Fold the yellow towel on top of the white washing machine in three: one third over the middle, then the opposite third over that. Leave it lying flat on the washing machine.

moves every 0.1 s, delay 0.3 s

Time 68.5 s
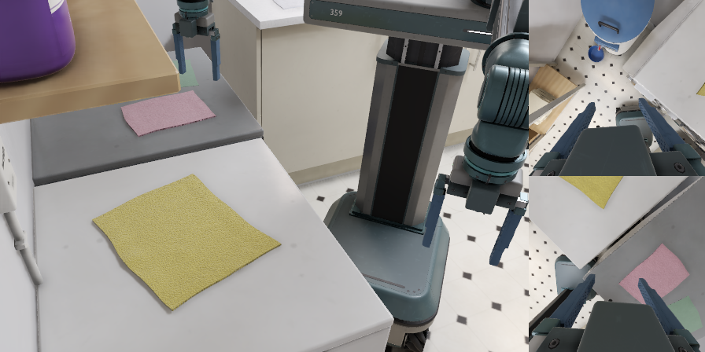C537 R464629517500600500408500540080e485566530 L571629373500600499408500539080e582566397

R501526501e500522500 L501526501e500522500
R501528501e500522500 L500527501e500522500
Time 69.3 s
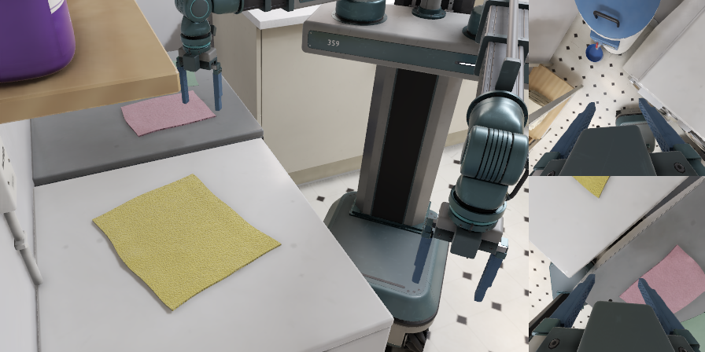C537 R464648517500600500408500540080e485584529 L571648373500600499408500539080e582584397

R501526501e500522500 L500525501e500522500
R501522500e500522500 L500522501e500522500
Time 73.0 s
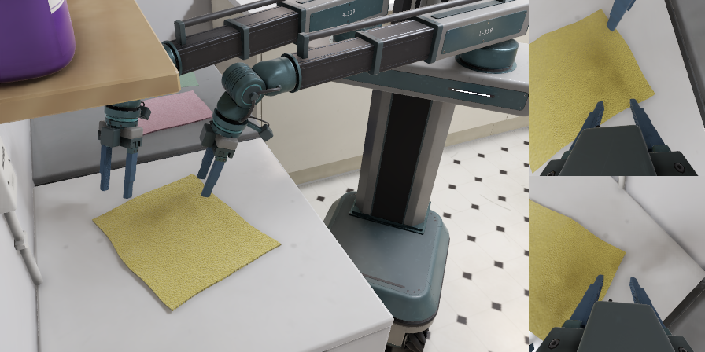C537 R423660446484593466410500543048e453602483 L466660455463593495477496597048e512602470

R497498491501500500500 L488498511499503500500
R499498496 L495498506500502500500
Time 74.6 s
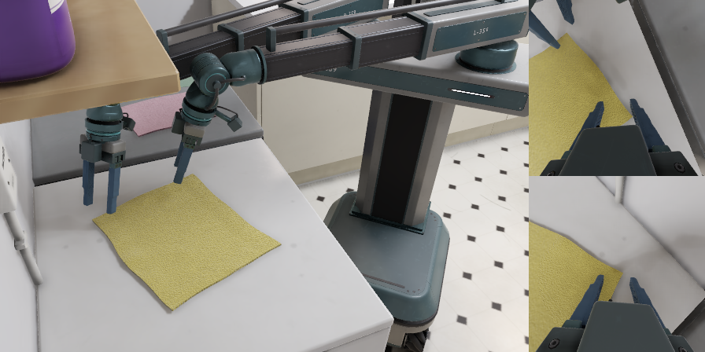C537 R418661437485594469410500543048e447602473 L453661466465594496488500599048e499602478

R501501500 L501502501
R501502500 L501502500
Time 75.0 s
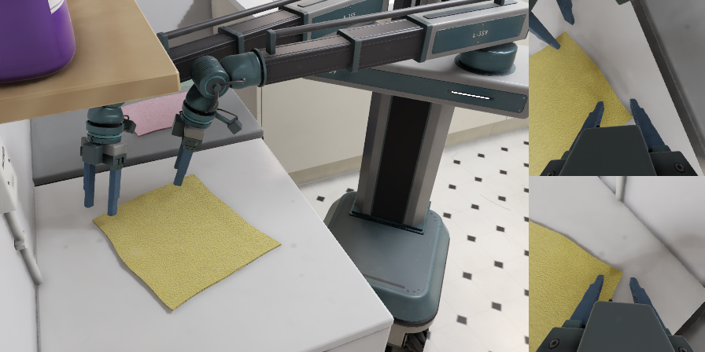C537 R418663437485594468410500543048e448604473 L453663466465594496488500599048e499604478

R501503501 L501503501
R502503501 L501503501
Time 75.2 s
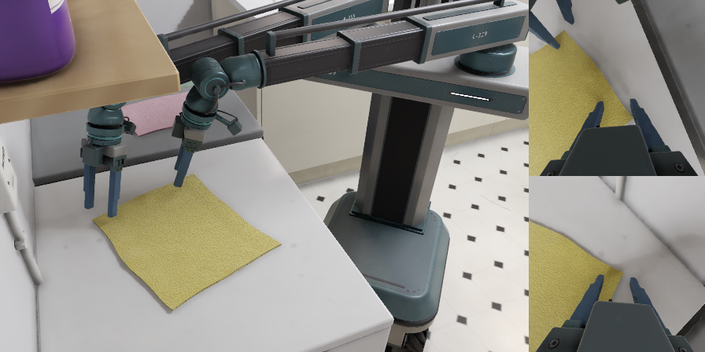C537 R418664437485594468410500543048e447605473 L453664466465594496488500599048e499605478

R501503501 L501503500
R501503500 L501503500
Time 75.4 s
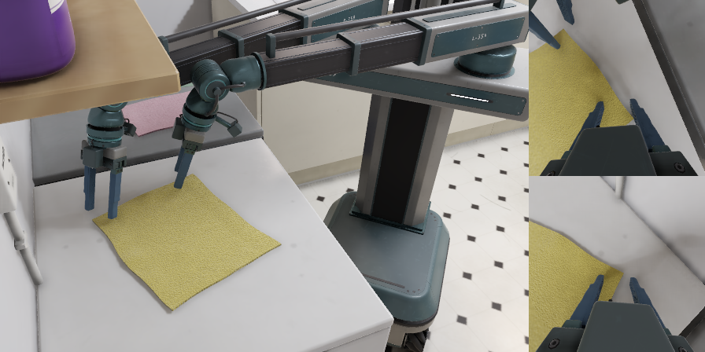C537 R418665437485594468410500543048e447606473 L453665466465594496488500599048e498606478

R501503500 L501503500
R501498500e500500500 L501498500e500500500
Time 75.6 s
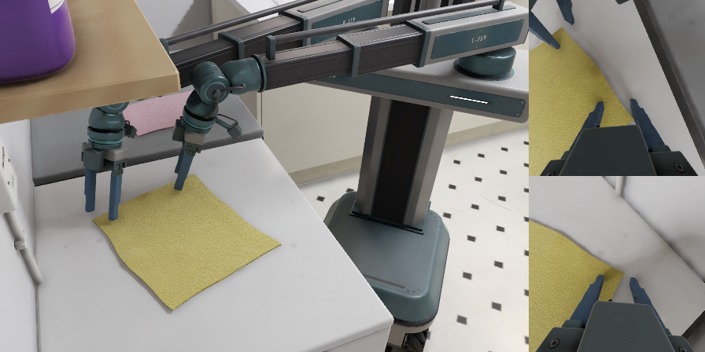C537 R418666437485594469410500543048e448607473 L453666466465594496488500599048e499607478

hold
hold
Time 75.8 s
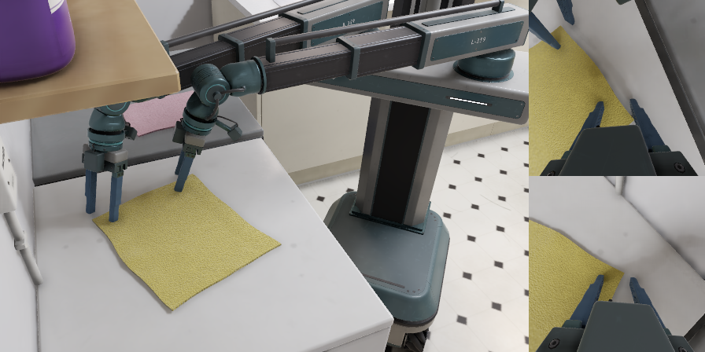C537 R419667437485594468410500543048e447608473 L453667466465593496488500599048e498608478

hold
hold
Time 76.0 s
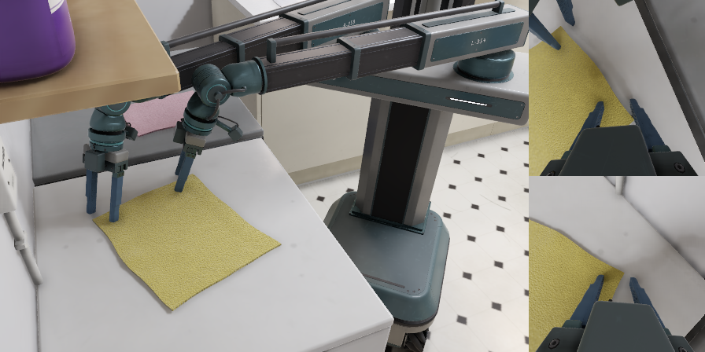C537 R419667438485594468410500544048e447608473 L453667466465593495488500599048e498608478

R501498500500500500489 L501499500500500500490
R501499500501500500479 L501499500500500500479
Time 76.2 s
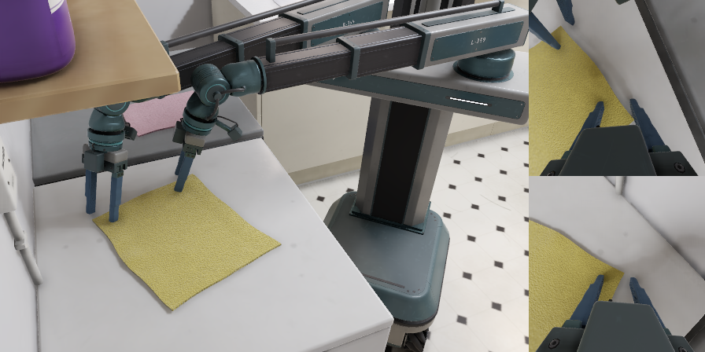C537 R418667437485594468410500543048e447608473 L453667466465594496488500599048e498608478

R503499499 L501499498
R505498498500500501468 L501499496501500500472
R506498498 L502499496
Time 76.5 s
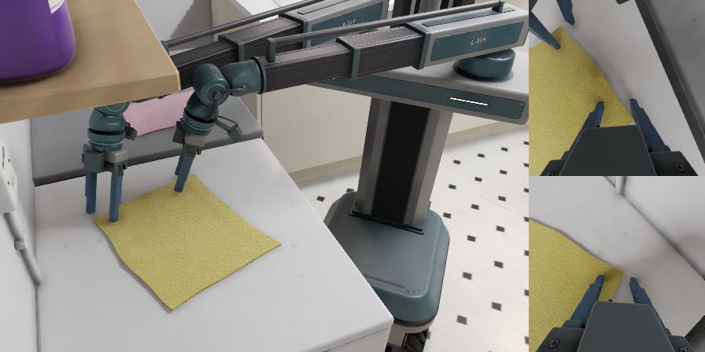C537 R418667437485594469410500543048e447608473 L453667466465594495488500599044e498608478

R505498498500500501475 L502499496501500500492
R504499497 L502499495
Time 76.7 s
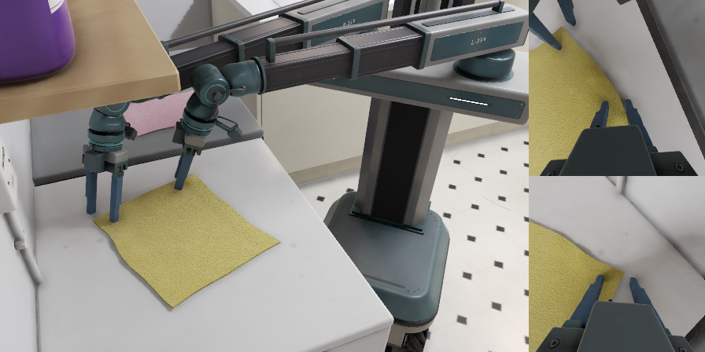C537 R419667437485594469410500543041e447608472 L453667465465594495488500599022e498608478

R504499497 L502499496
R504498498 L503499496
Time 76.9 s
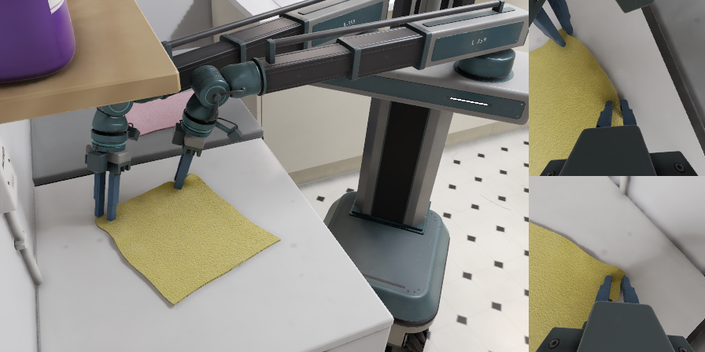C537 R420667437485594469410500543013e449608472 L453667464465594496488500599010e498608477

R503498498 L502499497
hold
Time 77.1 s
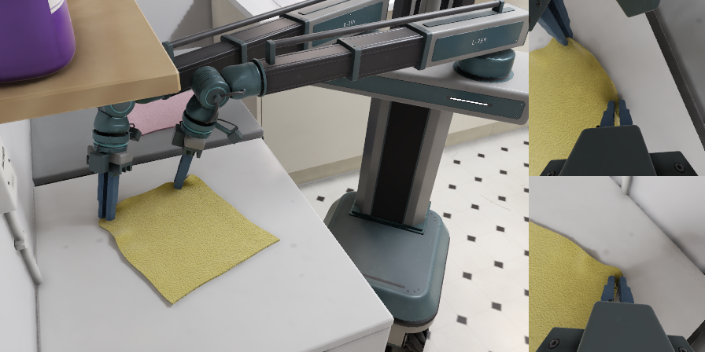C537 R421667436485594469410500543008e450608472 L453667463465593496488500599008e498608476

R501499499500500500495 L501499499500500500495
R501499500
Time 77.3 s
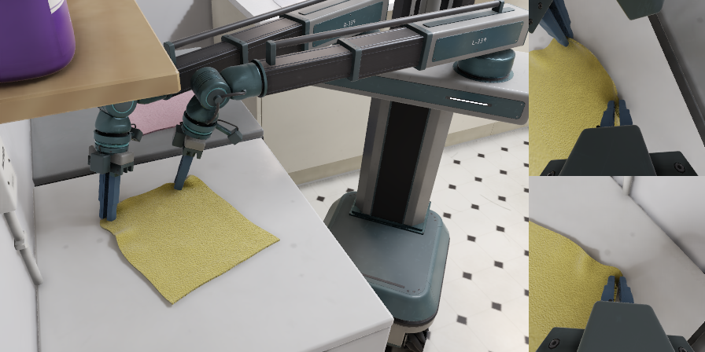C537 R422667436484594469410500543008e450608472 L453667462465593496488500599008e499608475

hold
hold
hold
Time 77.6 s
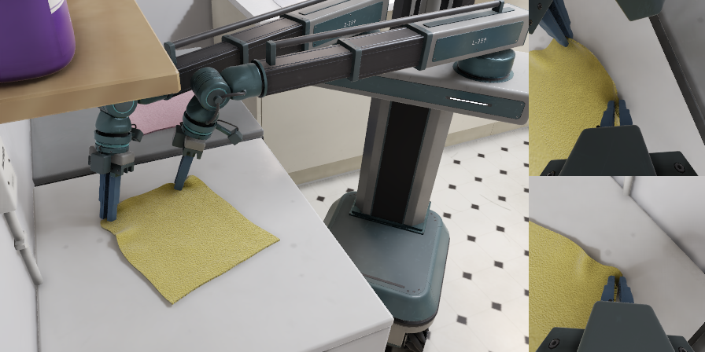C537 R422667436484594469410500543008e450608472 L453667462465593496488499599008e499608475

hold
R501498500 L502498500501500500500
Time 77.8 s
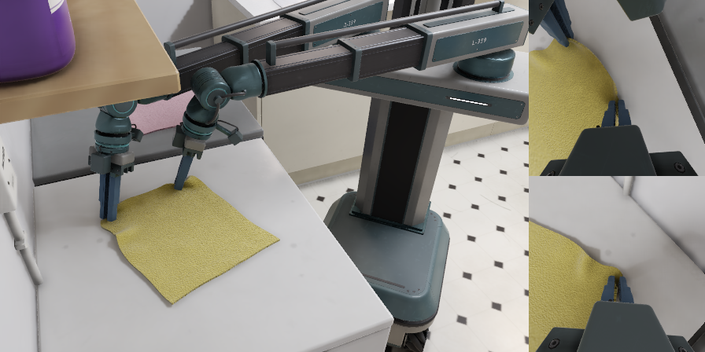C537 R422667436485594469410500543003e451608472 L453667462465593496488500599004e499608475

R502496499497501501500 L502496499505500503500
R502493498494501503500 L503493498509501506500
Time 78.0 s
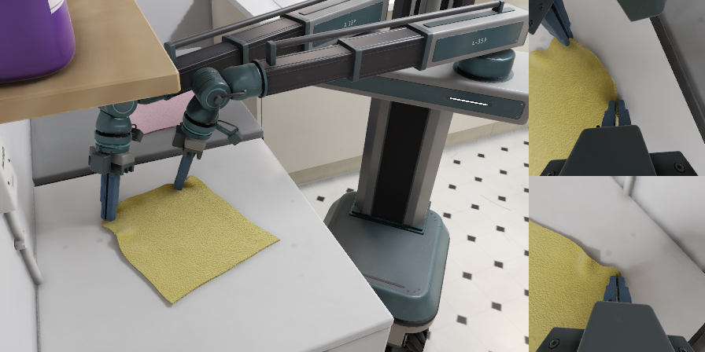C537 R422667436485594469410500543003e451608472 L453667462465593496488500599004e499608475

R503490497492501504500 L504491498512501507500
R504489498492501503500 L505490499513500507500
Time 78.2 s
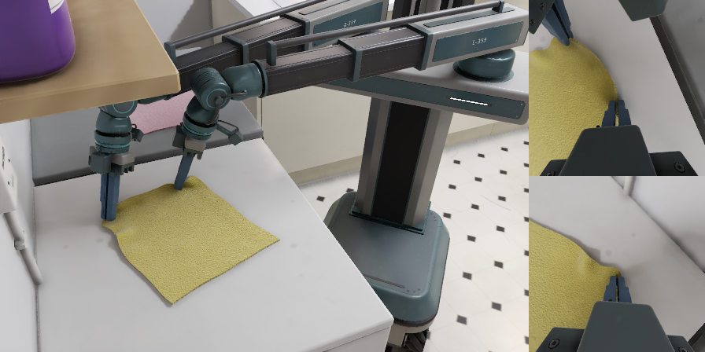C537 R422667436484593467410500544003e451608472 L453666462463593499488496599004e500608473

R503491498493501502500 L504490499511500505500
R502492498495501502500 L503492499509500503500
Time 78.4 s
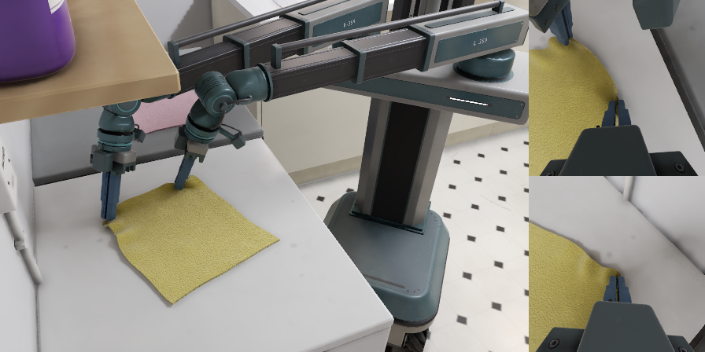C537 R423665435481591462410500544003e453608475 L454665461458591507489487599004e503608468

R502495499497501501500 L502495500
hold
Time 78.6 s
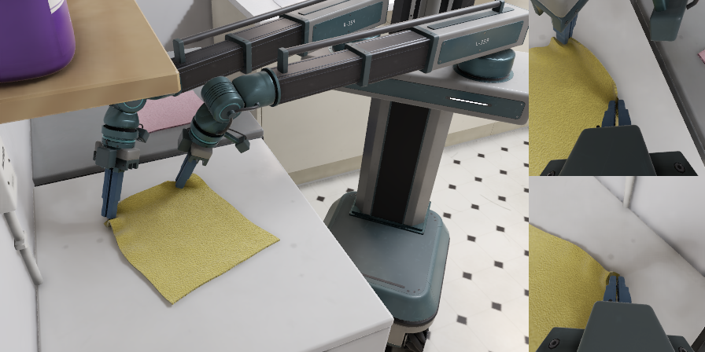C537 R423664435480589459411501545003e454608476 L455664461455588513489480597004e504608466

hold
hold
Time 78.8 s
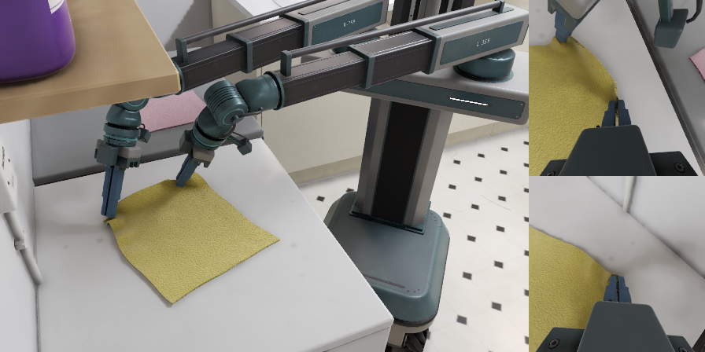C537 R423663434479587456411501545003e456608478 L455663461454587518490475596004e506608462

hold
R502495499497501501500 L503495499506500501500
R503491497494502502500 L504491498512499501500
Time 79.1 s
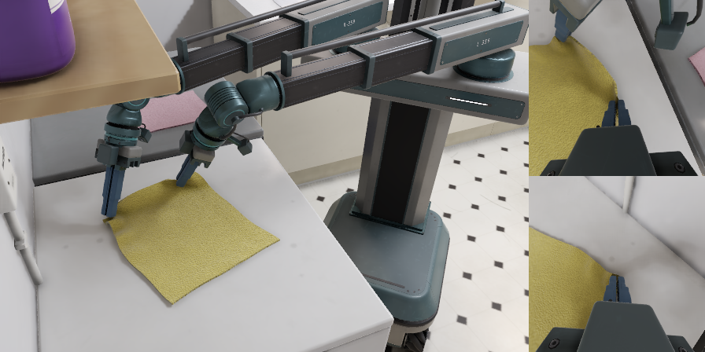C537 R423663434479587456411502546003e456608478 L455663461454587518490475596004e506608462

R505489496493503502500 L506489497516498500500
R506488495492504501500 L507488496517497498500
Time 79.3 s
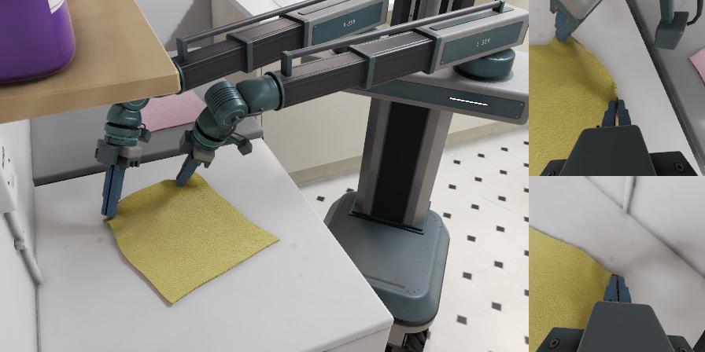C537 R423662434478586454411502546003e456608478 L455662460454586521490472595004e507608460

R507487494491505500500 L508487495517497497500
R507487493491506500500 L509487495517496496500
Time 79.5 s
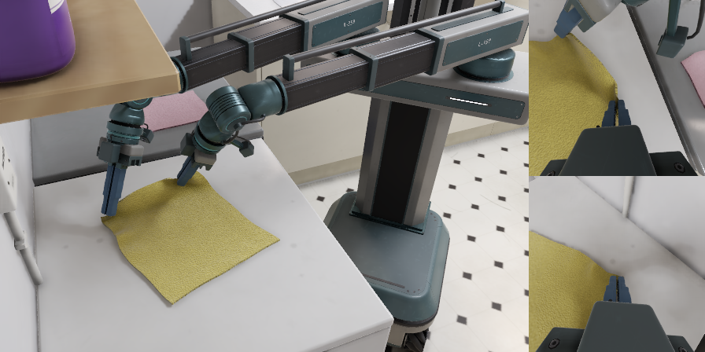C537 R424661433476583450412503548003e458608480 L456660460453583530488461591004e507608455

R508487492491506499500 L510487494517494494500
R510488491491507498500 L512488492516492494500
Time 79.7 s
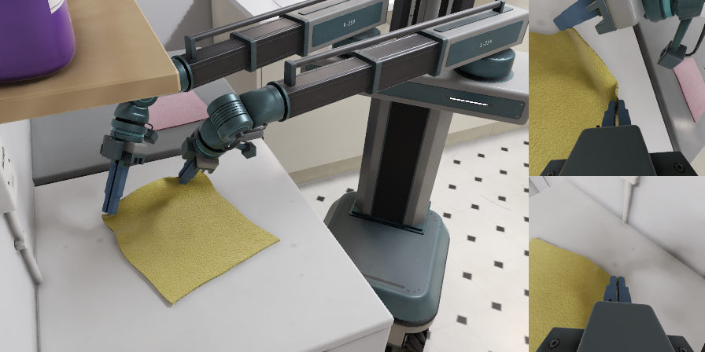C537 R425658431474580446414507551003e461608482 L458658458454580539485450585004e508608448

R511489489492507497500 L514489491514490494500
R513490486493508496500 L517490489512489494500
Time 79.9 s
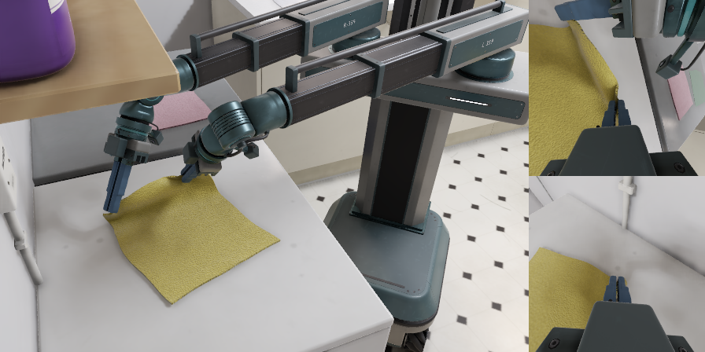C537 R427657430472577443416509553003e462608482 L459656458455577545481442580004e508608445

R516494482495508494500 L520495486509488492500
R518500480498508493500 L524500484506488490500
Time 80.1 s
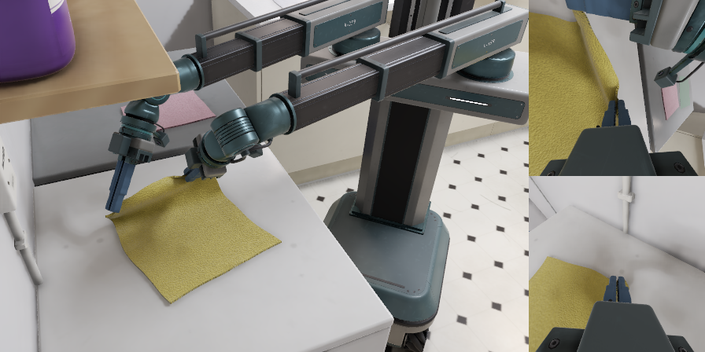C537 R429654427471573439420516558003e466608482 L462654455455573551471434569004e511608438

R519508478504506492500 L525508483500492489500
R518514479509503492500 L524515484493496489500
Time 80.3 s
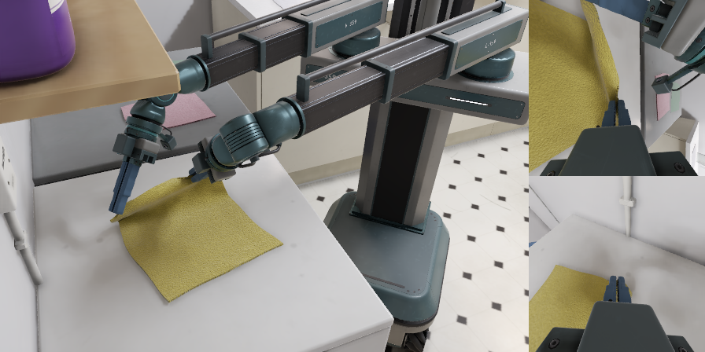C537 R431653425470572438423520561003e468608481 L465653453454572553464431563004e513608436

R514516483512501494500 L519517487490498490500
R509513490511500495500 L513514493490500491500
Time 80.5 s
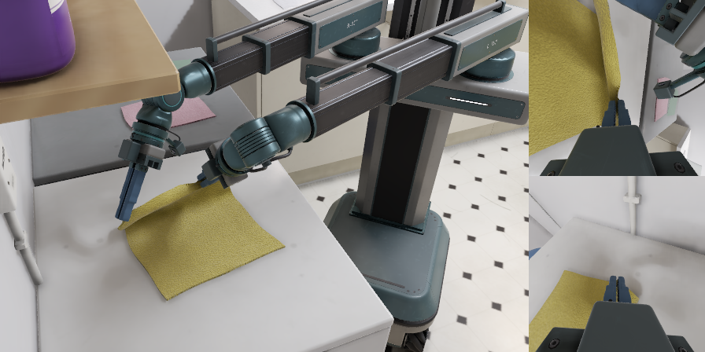C537 R435655420471574439428525565003e471608477 L470654449455573551454432557004e517608434

R504509494509500496500 L508511497492501493500
R502506496506500497500 L506507499494501495500
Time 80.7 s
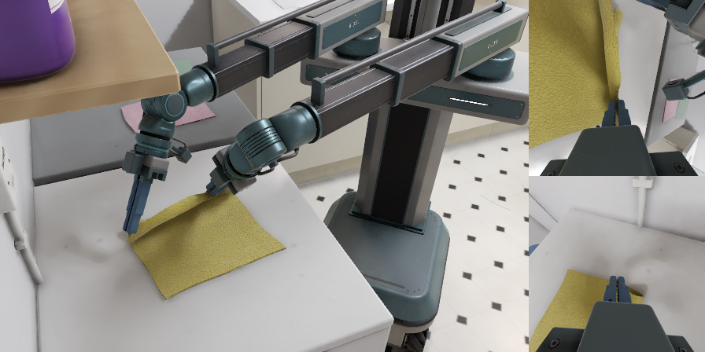C537 R440659415475582448431522569003e472608466 L476659445461581544447441560004e520608433

R501502498503500499500 L504503500497500497500
R500499500501500500500
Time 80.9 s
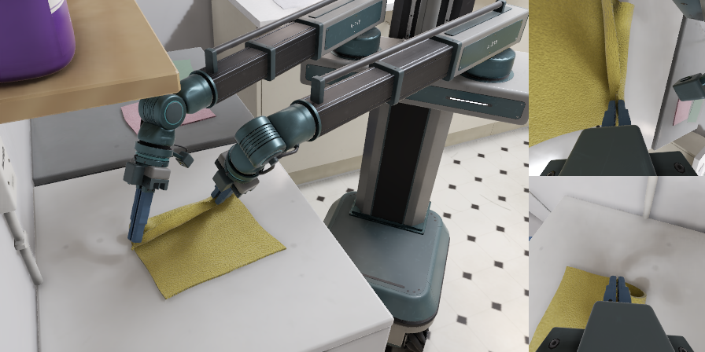C537 R441661414477585453431521570003e472608464 L477661444464584540444446563004e519608434

L502499502
hold
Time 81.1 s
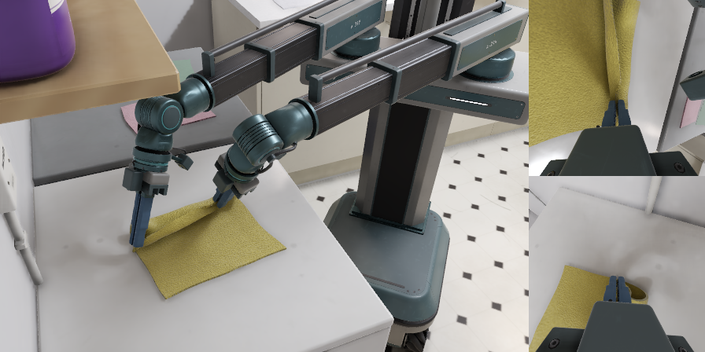C537 R442663413479587456432519571003e471608459 L478663443467587537443450565004e518608436

R501498500500500500500 L501498501500500500500
hold
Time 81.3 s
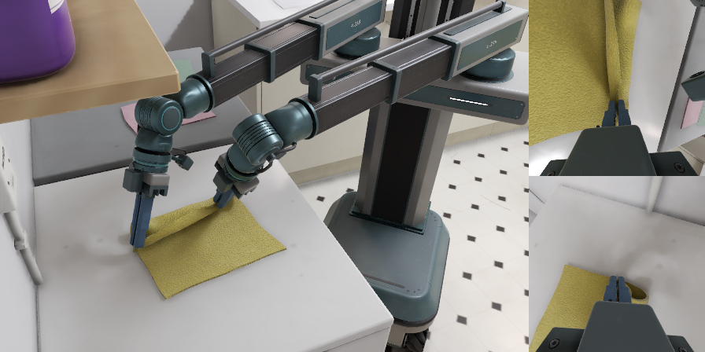C537 R442663413479588457432519571003e471608459 L478663443467587537442450565004e518608436

L501498501
hold
R499497501500500501520 L502498501500501500518
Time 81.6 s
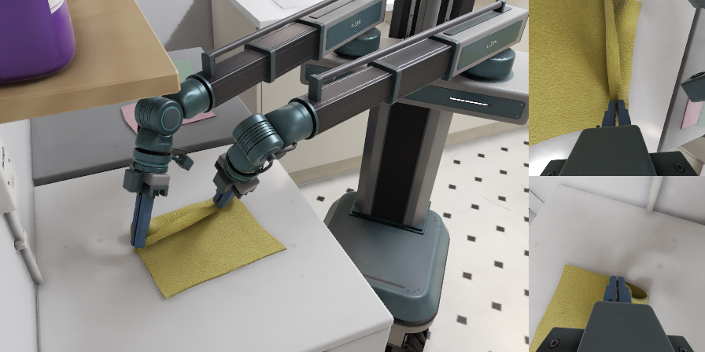C537 R442663413480588457432519571003e471608459 L477662443466587537442450564004e518608436

hold
hold
L501499502
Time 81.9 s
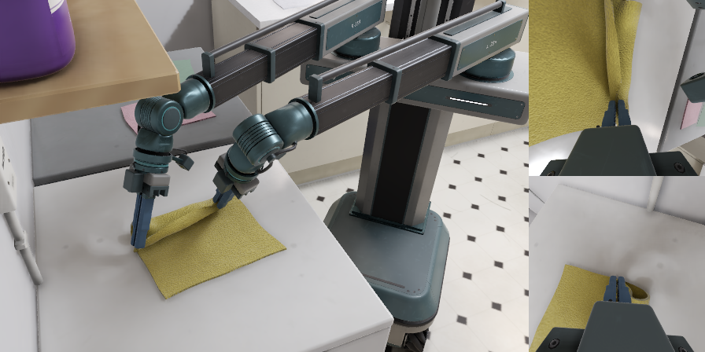C537 R442663413480588457432519571003e471608459 L477662443466587537442450564004e518608436

hold
hold
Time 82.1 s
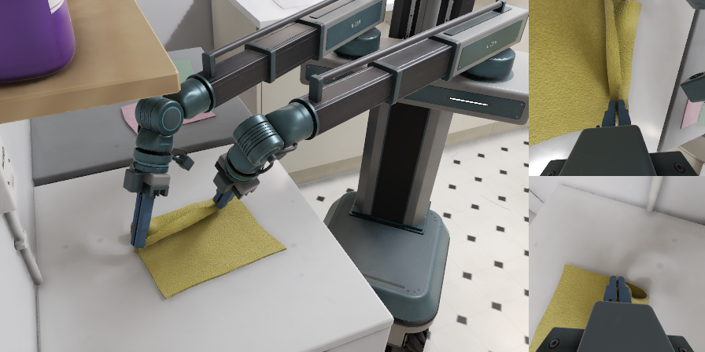C537 R442663413479588457432519571003e471608459 L478662443466586537442450565011e519608436

hold
hold
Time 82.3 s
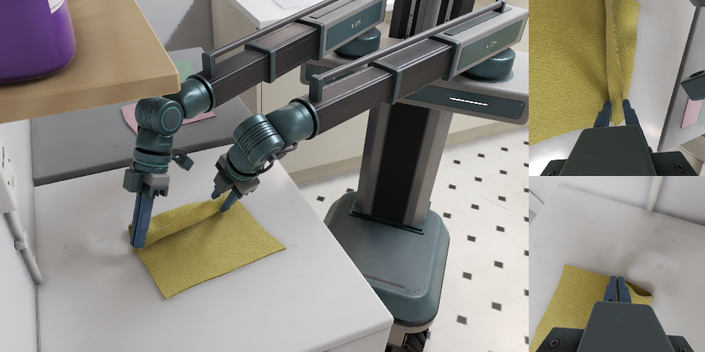C537 R442663413479588457432519571003e471608459 L478662443467587537442450565022e519608436

R501497501500500500509 L501498500500500500508
R502495499498500501500 L502496500501500502500
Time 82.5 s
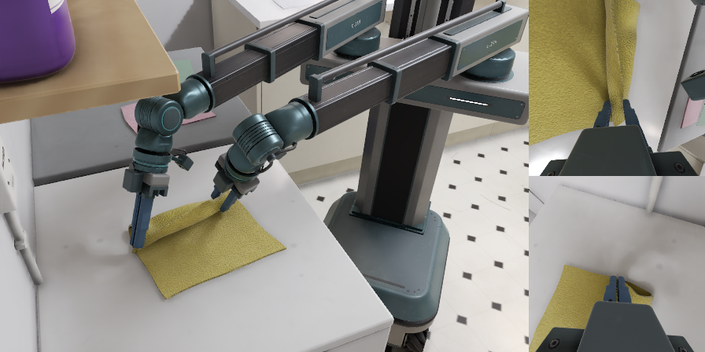C537 R442663413479588457432519571007e471608459 L478663443467587537442450565022e518608436

R502493497496500502510 L504493499503500504518
R504490495495500504500 L506490496502500507500
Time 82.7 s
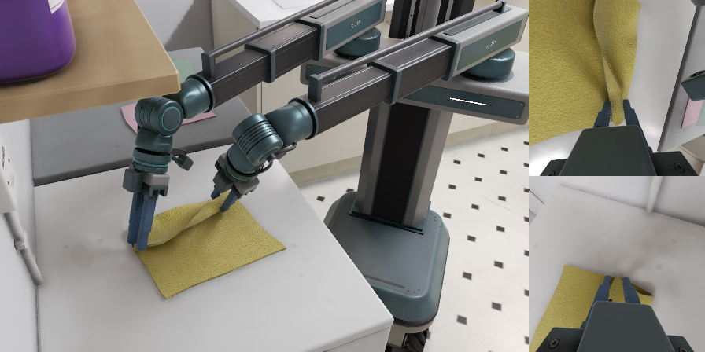C537 R442663413479588457432519571029e471608459 L478663443467587537442450565022e518608436

R507489492494500505508 L508489492500498510519
R511488490495500506500 L511489490498497512500
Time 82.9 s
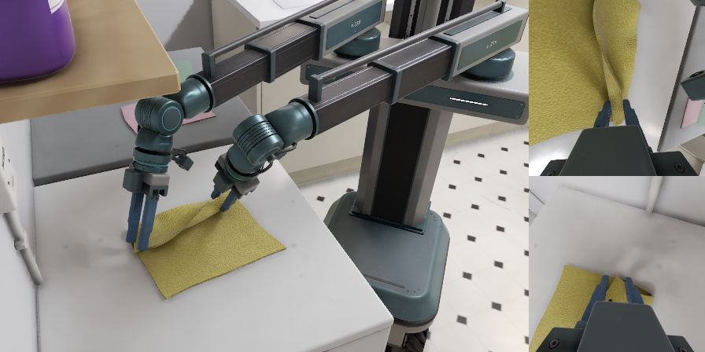C537 R442663413478587455432520571037e472608460 L478662443465586538443449564023e520608435

R513489488495501506500 L512489489496497512500
R514493486498503505500 L513494486491499510500
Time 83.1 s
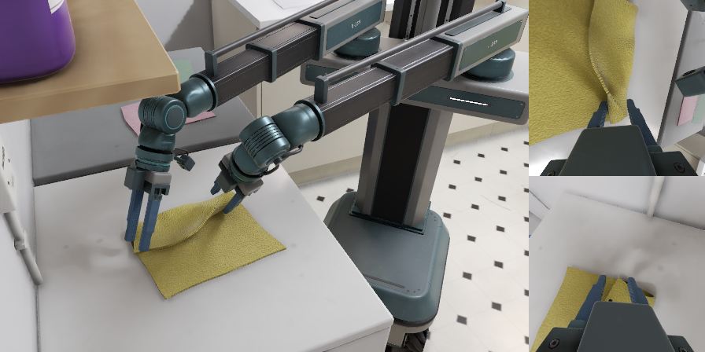C537 R442661411475584452431520570047e475608461 L479660441460583539446444563047e525608434

R514498485502505504500 L513499485486501508500
R514501484504506503500 L513501484484503506500
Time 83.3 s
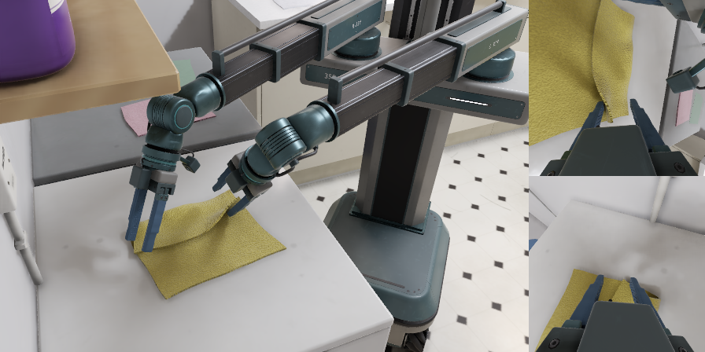C537 R445659409472581449431520569048e479608460 L482658439452580536450441563048e532608434

R514501485505506502500 L513502484483503504500
R515502486505506502500 L514503484482503502500
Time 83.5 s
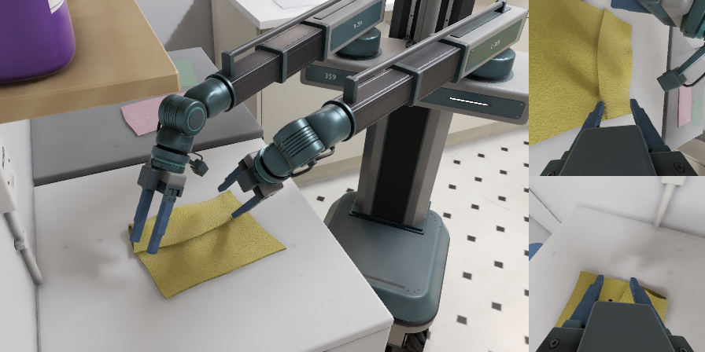C537 R447658407469580448431519570048e482608459 L484658437447579532453442566048e535608435

R515501485505506501500 L514502484482504501500
R515501484505507501500 L514502483482504500500
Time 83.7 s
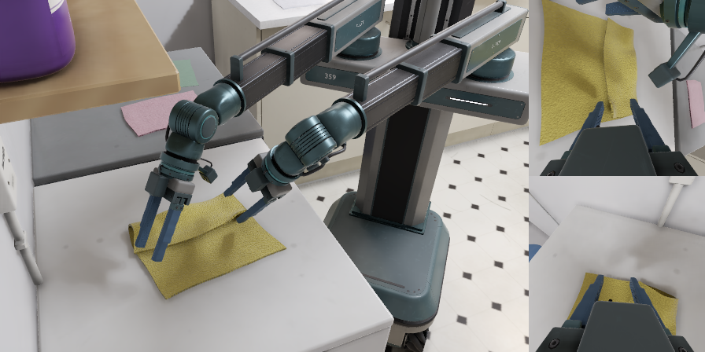C537 R451659402464581454435514575048e488608450 L487658432444580521458450576048e541608438

R515501484505507501500 L514502483482504498500
R516501484505506501500 L514502483483505497500
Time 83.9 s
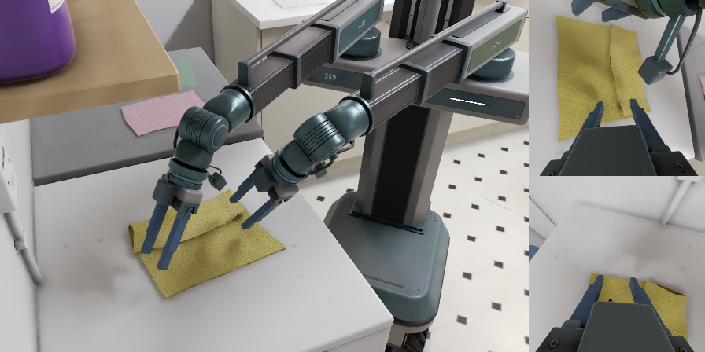C537 R454660399461582458438510578048e492608445 L490659429444582512460461583048e544608440

R516502484505506500500 L514502483483505495500
R514501487505505500500 L513502485486504495500
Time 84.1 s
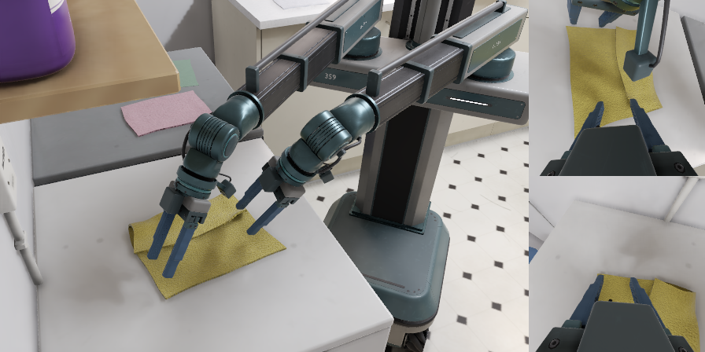C537 R457660395458583464443507582048e496608438 L493660425444583502463473589048e546608442

R511500490504504500500 L510501489490503496500
R506499495 L506499494494501497500
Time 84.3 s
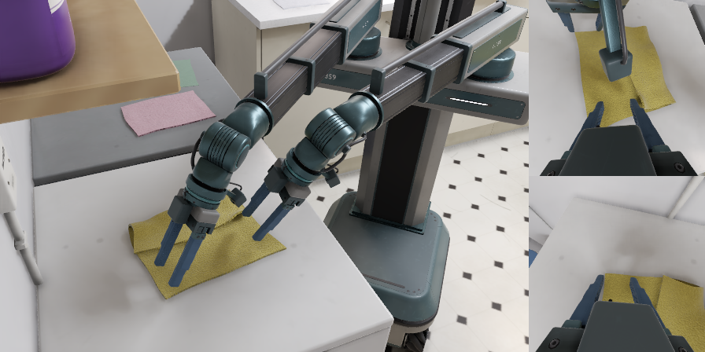C537 R459661392457584467445504584048e498608435 L495661422446584496465482592048e547608443

hold
L500498501499500500500
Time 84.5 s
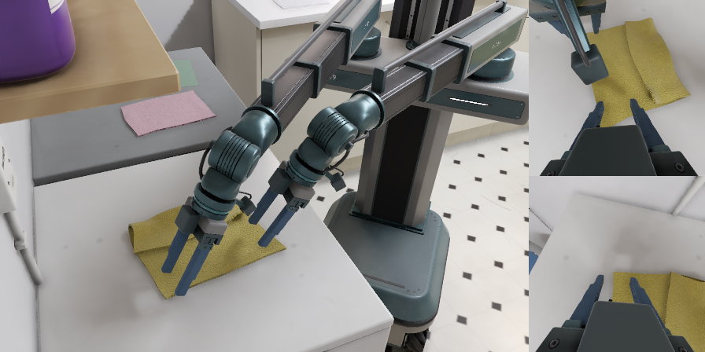C537 R463662389455585474450500586048e502608427 L498662418449585487468495595048e548608444

hold
hold
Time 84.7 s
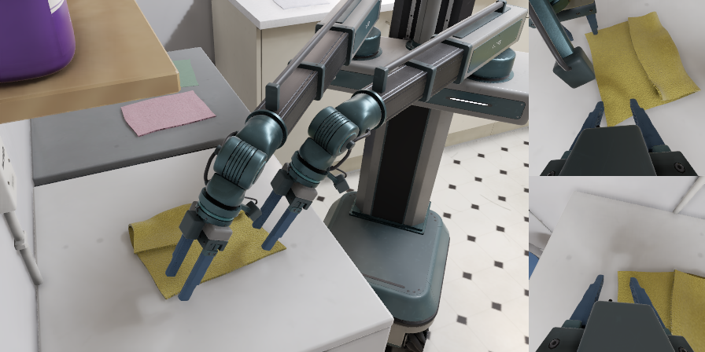C537 R464662388455586475451499587048e503608426 L499662417451586485469499595048e548608445

hold
R498501503501504497500 L503501498500503497500
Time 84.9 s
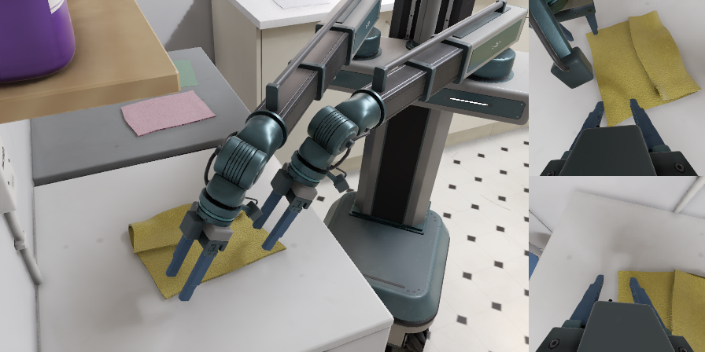C537 R464662388455586475451499587048e503608426 L499662417451586484469500595048e548608445

R496504506501507494500 L505504495500507494500
R494506507501510492500 L506506493500510492500
R494506509501511492500 L507506493500511492500
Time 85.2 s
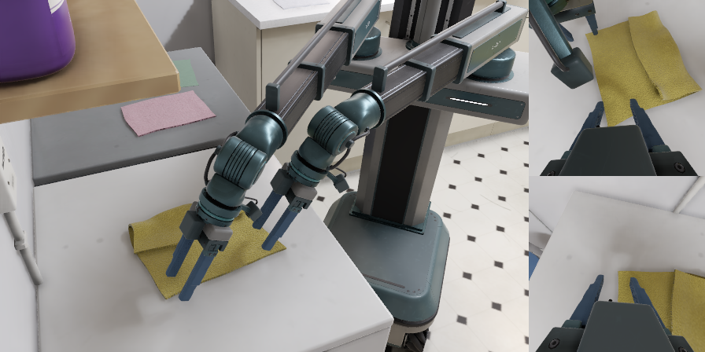C537 R464662388456587476453500588048e502608426 L500662416452586485471500596048e548608444

R496505506503508493500 L505505495501508493500
R499503503504504495500 L503503498503504494500
